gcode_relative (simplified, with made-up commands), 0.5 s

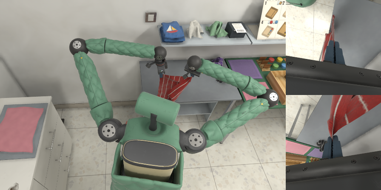R 581 -237 1031, 38 -15 -91, 41 91 2, 2. L 536 -15 1033, 2 -14 -99, 98 21 -1, 2. Base. Camera -488 7 2120, 61 6 -79, 14 -99 3

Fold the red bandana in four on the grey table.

T1 G91 G1 X0.5 Y0.6 Z-0.5 A-0.9 B-8.4 C17.8 S0.2
T2 G91 G1 X-0.3 Y-0.3 Z0.2 A0.0 B0.0 C0.0 S3.7
